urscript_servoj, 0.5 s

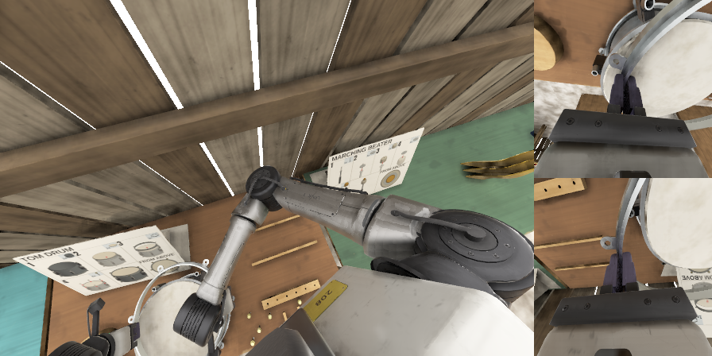R joints 54 -10 -102 108 -123 98 -41, 184 152 230, -2 -3 -100, 31 95 -4, 5. L joints 81 87 -124 130 -119 58 34, 266 402 218, -2 -3 -100, -31 -95 4, 5. Torso joints 760. Base. Head -37 68. Camera 205 -34 864, 30 -23 -93, -61 -79 0
servoj([0.9475, -0.1830, -1.7784, 1.8910, -2.1391, 1.7085, -0.7220]) # right
rq_move(242) # right
servoj([1.4088, 1.5112, -2.1623, 2.2731, -2.0822, 1.0171, 0.5892]) # left
rq_move(242) # left
set_torso([0.760])
set_base([0.000, 0.000, 0.0000])
set_head([-0.6521, 1.1885])

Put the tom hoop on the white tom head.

servoj([0.9622, -0.2764, -1.8280, 1.7515, -2.1513, 1.6158, -0.9305]) # right
rq_move(255) # right
servoj([1.3507, 1.7069, -2.1758, 2.2776, -2.1571, 0.9613, 0.6316]) # left
rq_move(254) # left
set_base([0.000, 0.000, -0.0001])
